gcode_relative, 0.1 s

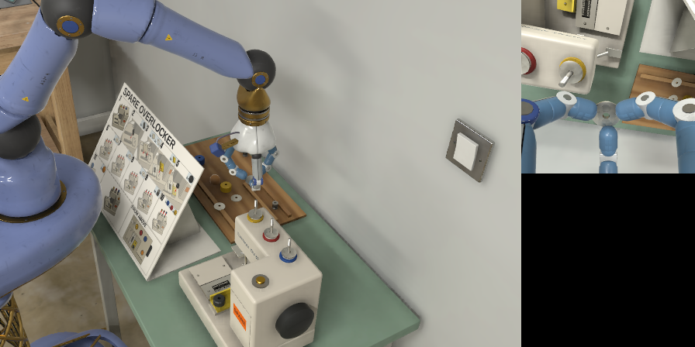R 401 -321 268, 1 0 -100, 54 84 1, 21, tips 0 -20 133, 16 8 133, -15 9 132. Base. Camera -288 -1024 1037, 57 56 -61, 72 -69 4

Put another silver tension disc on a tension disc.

G91 G1 X-7.9 Y-10.9 Z-0.6 A-0.1 B0.1 C-0.2 S6.0
